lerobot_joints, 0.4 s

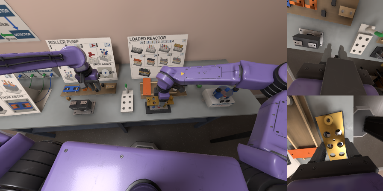R joints 111 31 65 116 77 84 136, 408 -68 102, 0 0 -100, -99 -16 0, 58. L joints 159 55 17 121 -42 -80 69, 425 308 161, 0 0 -100, 15 -99 0, 25. Torso joints 780. Base. Head 5 59. Camera 118 6 620, 52 5 -85, 9 -100 0
{"right_j1.pos": 110.8, "right_j2.pos": 31.3, "right_j3.pos": 65.4, "right_j4.pos": 115.8, "right_j5.pos": 76.7, "right_j6.pos": 83.9, "right_j7.pos": 135.6, "right_grip.pos": 62, "left_j1.pos": 158.6, "left_j2.pos": 54.6, "left_j3.pos": 16.9, "left_j4.pos": 120.7, "left_j5.pos": -41.7, "left_j6.pos": -79.7, "left_j7.pos": 69.0, "left_grip.pos": 27, "t1.pos": 779.5, "forward.pos": 0.0, "left.pos": 0.0, "turn_left.pos": 0.0, "pan.pos": 5.0, "tilt.pos": 58.6}

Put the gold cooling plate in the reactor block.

{"right_j1.pos": 109.6, "right_j2.pos": 30.9, "right_j3.pos": 64.8, "right_j4.pos": 115.6, "right_j5.pos": 75.8, "right_j6.pos": 82.8, "right_j7.pos": 136.3, "right_grip.pos": 55, "left_j1.pos": 158.7, "left_j2.pos": 54.6, "left_j3.pos": 16.8, "left_j4.pos": 120.8, "left_j5.pos": -41.7, "left_j6.pos": -79.7, "left_j7.pos": 69.0, "left_grip.pos": 27, "t1.pos": 779.6, "forward.pos": 0.0, "left.pos": 0.0, "turn_left.pos": 0.0, "pan.pos": 5.0, "tilt.pos": 58.6}
